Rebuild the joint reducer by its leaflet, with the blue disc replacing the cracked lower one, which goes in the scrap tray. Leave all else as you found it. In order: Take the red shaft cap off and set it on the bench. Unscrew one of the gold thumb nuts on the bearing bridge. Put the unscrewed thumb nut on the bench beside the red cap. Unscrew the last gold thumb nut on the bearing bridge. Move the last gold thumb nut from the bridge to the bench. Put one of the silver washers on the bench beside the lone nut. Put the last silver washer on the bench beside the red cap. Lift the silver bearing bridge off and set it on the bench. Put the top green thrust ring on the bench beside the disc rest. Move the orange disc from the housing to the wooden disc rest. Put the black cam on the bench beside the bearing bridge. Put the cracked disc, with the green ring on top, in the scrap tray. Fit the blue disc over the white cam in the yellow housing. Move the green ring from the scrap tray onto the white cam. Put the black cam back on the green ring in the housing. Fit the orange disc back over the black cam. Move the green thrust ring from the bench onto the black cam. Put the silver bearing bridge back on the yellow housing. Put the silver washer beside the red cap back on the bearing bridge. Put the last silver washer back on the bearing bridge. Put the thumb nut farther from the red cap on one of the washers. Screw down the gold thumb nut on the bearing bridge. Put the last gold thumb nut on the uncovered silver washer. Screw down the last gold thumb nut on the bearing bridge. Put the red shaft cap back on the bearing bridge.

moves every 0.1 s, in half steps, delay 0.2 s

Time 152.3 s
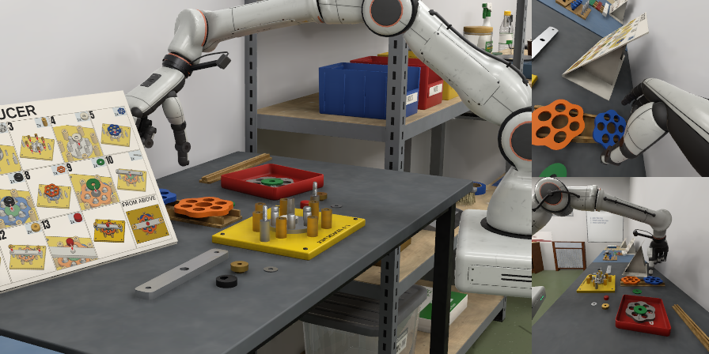C514 R442603690501600500422501437085t521494677i521639678m509562606r486557594l469556585e561525679

R500518500
hold
hold
hold
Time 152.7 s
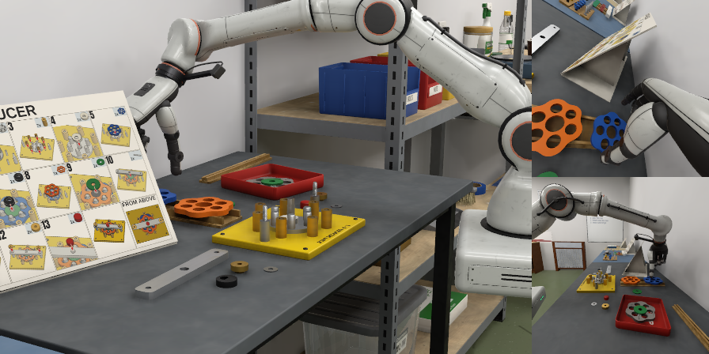C514 R439607689500600500424500435085t521494677i521639678m509562606r486557594l469556585e558529679

hold
hold
R502498502
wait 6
R504514502
R506532502502500498500
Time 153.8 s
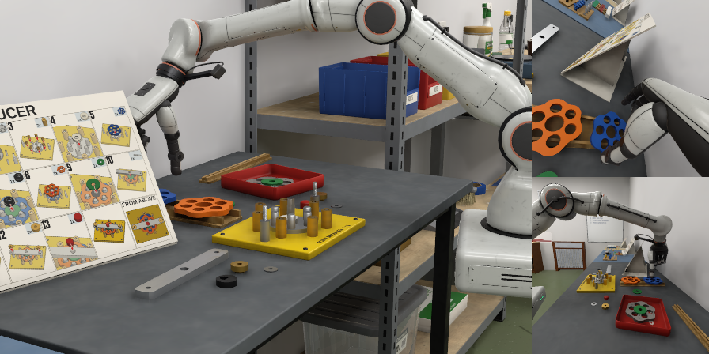C514 R439607689500600500424500435085t521494677i521639678m509562606r486557594l469556585e558528680

R506546502
R504546500
R504536500
R502522500
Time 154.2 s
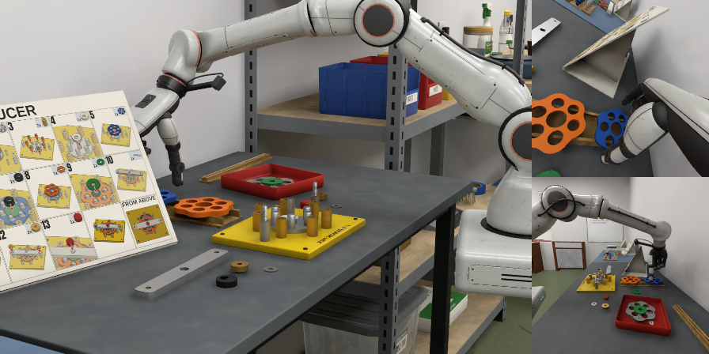C514 R440614689501600501424501435085t521494677i521639678m509562606r486557594l469556585e557530680

R502508500
hold
hold
R502498500
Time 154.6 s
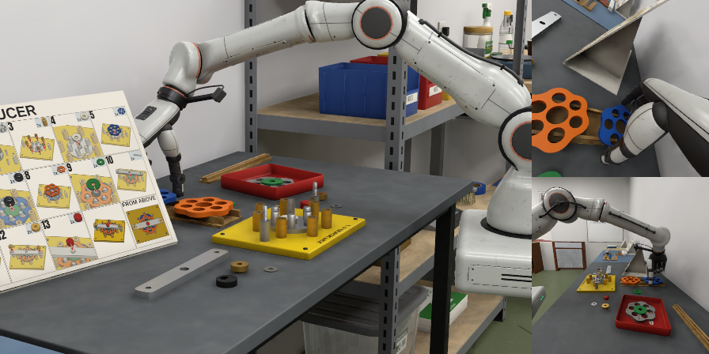C514 R440619689501600500424501435085t521494677i521639678m509562606r486557594l469556585e556531680

Rt500502500i500498500
Rt500505500i500496500
Ri500496500
Rt500504500i500496500
Rt500504500i500496500
Rt500504500i500497500
Rt500504500i500497500
Rt500504500i500497500
Rt499500500i500501500
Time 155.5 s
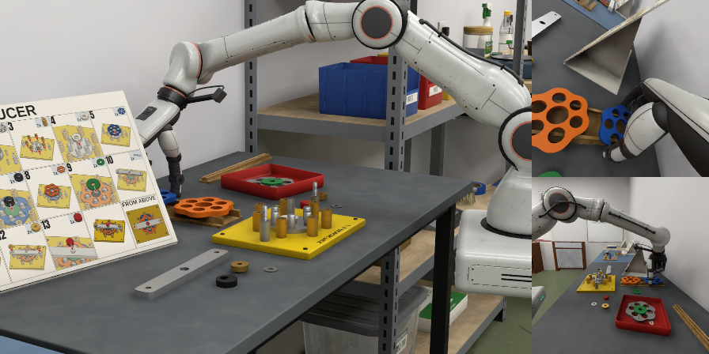C514 R440619689501600500424501435073t522502677i521631678m509562606r486557594l469556585e556531680

Rt500514501i501487501m500500497r500500498l501500498
Rt501528499i502472500m500499495r500500496l501500496
Rt502539497i502461498r500500496
Ri502462498m500500495r500500496l501501496
Rt502538496i502460497m500500495r500500496l501501496
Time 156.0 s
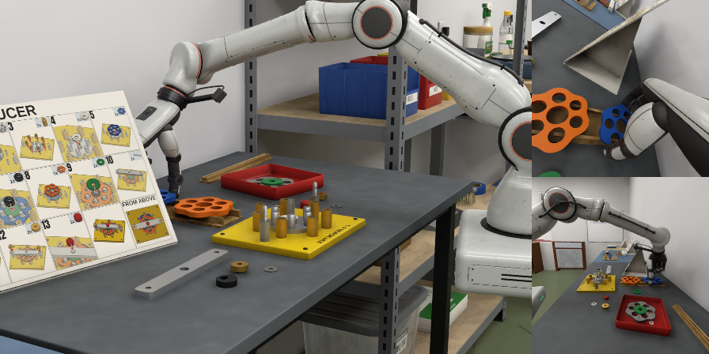C514 R440619689501600500424501435068t521506677i522629678m509561602r486557591l470556582e556531680

Ri503460497m500500496r500500496
Rm500500496r500501496l500501497
Rm500500496r500501496l500501497
R502494500m500500496r499501496l500501497
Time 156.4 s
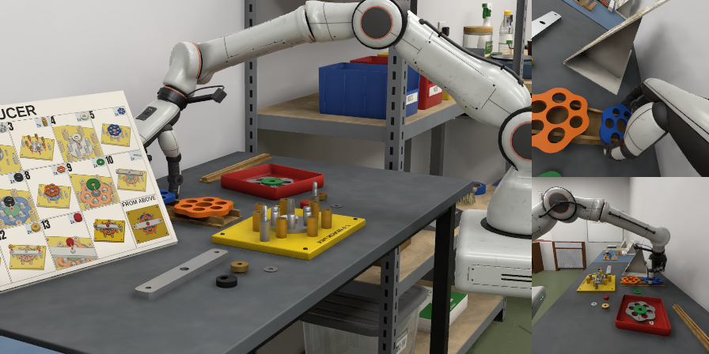C514 R440619689501600500424501435067t522507677i521629678m509561596r486557586l470557577e556531680

R504474498m500501496r499501497l500501497
R510454495500502500500
R531450484500512500500m500502498r500502498
R554462470500524500500
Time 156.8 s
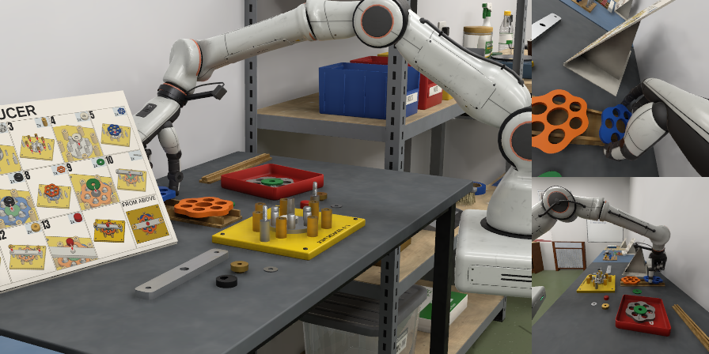C514 R440616689501600500424501435067t522507677i521629678m509562590r486558581l469559573e557530680

R571470457500530500500
R581476452502532500500r499502499
R583480452502534500500
R587480450502536500500
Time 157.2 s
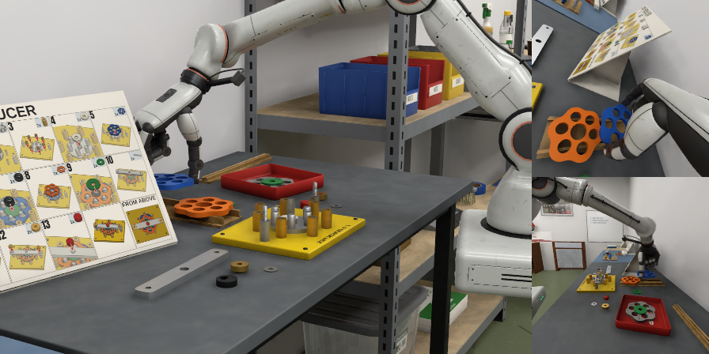C514 R452608682500600500413500450068t522507677i522629678m509564589r486560580l469559573e570514674

R589478449502536498500
R590480447502536498500
R581480452502532498500
R573482457502528498500
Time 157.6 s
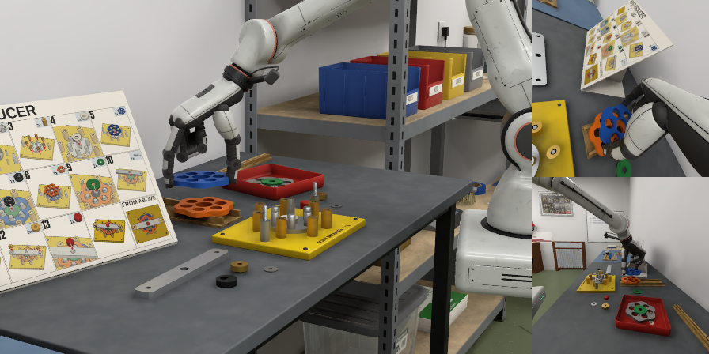C514 R471604671499600500403499476068t522507677i522629678m509564589r485561579l469559572e591500664

R567484461502526498500
R565484461502526496500
R563484461502526496500
R561484463502526498500
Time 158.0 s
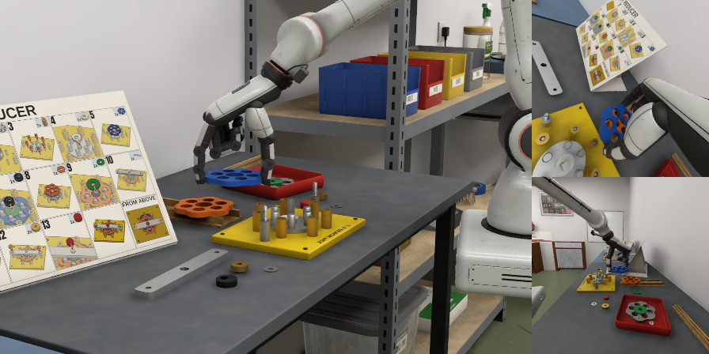C514 R486601661499600501400499499068t522507677i522629678m509564589r485561579l469559572e611494657

R565484463502526498500
R565484463502526496500
R560486466502526496500
R550490470502524498500
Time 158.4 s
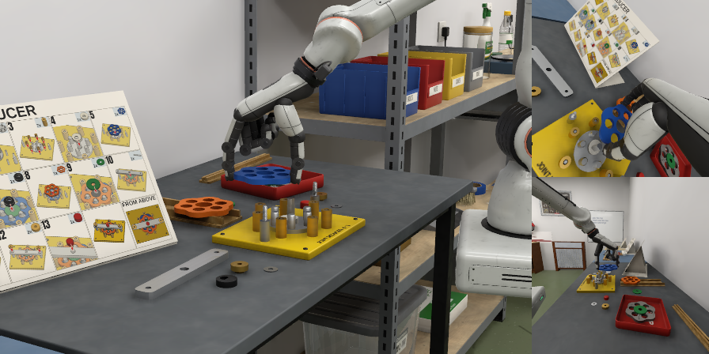C514 R500598652499600501402499519068t522507677i522629678m509564589r485561579l469559572e627493656

R533506482502516498500
R516524493
R504524500
R500510500
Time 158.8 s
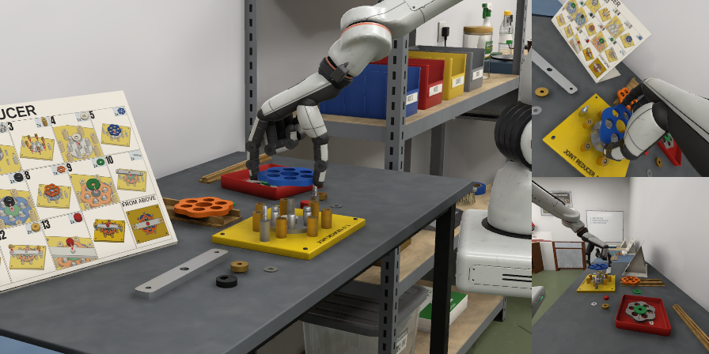C514 R510598646499600502406498533068t522507677i522629678m509564589r485561579l469559572e637493658

hold
hold
hold
hold
hold
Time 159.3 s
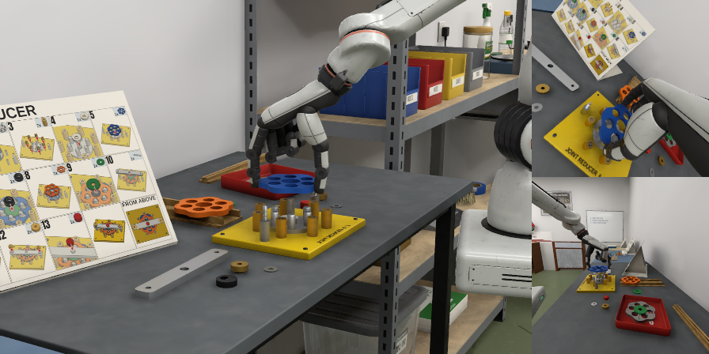C514 R510601646500600502406500533068t522507677i522629678m509564589r485561579l469559572e635493657

R500500502
hold
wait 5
R498510502
R496522504498500498500
